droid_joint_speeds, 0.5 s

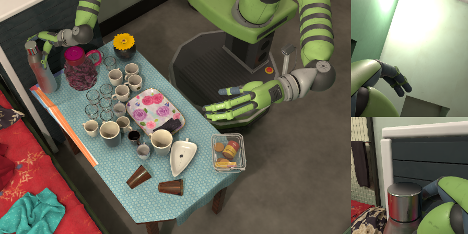R joints -4 68 16 65 70 -73 -25, 898 -196 854, 61 -14 -78, 15 -94 29, 69, tips 15 -5 146, 23 79 145, 6 79 145. L joints 34 25 -11 55 -99 -61 135, 709 621 1305, 63 -65 -42, -76 -40 -51, 112, tips 15 23 143, 23 -105 144, 6 -105 144. Torso joints 405. Camera 1122 995 2116, -32 -42 -85, -78 63 -2

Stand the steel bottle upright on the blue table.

[0.01, 0.07, -0.03, -0.01, -0.03, 0.02, 0.06, 0.54, 0.000, 0.000, 0.000, 0.000, 0.000, 0.000, 0.000, 0.000, 0.000, 0.00, 0.00, 0.00, 0.00, 0.00, 0.00, 0.00, 0.05, 0.000, 0.000, 0.000, 0.000, 0.000, 0.000, 0.000, 0.000, 0.000, 0.000]
